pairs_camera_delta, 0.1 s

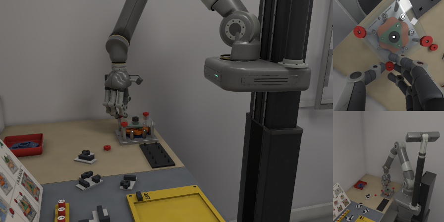R -194 4 1318, -2 96 27, -40 24 -88, 19, tips 0 -19 175, 30 8 175, 0 23 179, -30 9 175. Base. Camera 467, 2 -96 -28

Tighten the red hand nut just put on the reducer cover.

position x=+0 y=+1 z=-1 rotation rx=-0.1 ry=+26.7 rz=+7.4 grip=-14 thumb thumb_x=+0 thumb_y=+12 thumb_z=-5 index index_x=+0 index_y=+0 index_z=+0 middle middle_x=+0 middle_y=-14 middle_z=-4 ring ring_x=+0 ring_y=+0 ring_z=+0 | base forward=+0 left=+0 turn_left=+0.0
